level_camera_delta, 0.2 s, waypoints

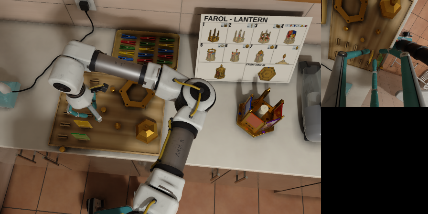R -252 968 350, 1 100 -1, -24 0 -97, 34, tips 0 -23 200, 20 12 200, -20 12 200. Base. Camera 2041, 0 93 36, 100 0 0

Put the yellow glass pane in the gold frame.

R446509499501487501500t500500500i500500500m500500500 B500500500
